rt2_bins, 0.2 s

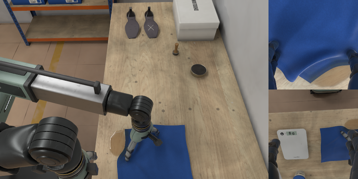R 521 -201 257, 0 0 -100, 0 100 0, 126, tips 0 -75 146, 12 74 147, -12 74 147. L 656 15 18, 0 0 -100, -70 -71 0, 126, tips 0 74 145, 12 -74 147, -12 -74 147. Camera 655 -358 829, -3 62 -79, 100 1 -3

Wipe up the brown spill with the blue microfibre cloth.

0 128 128 128 128 128 128 0 128 128 128 128 128 128 128 128 128 121 130 128 128 128 128 0 128 128 128 128 128 128 128 128 128
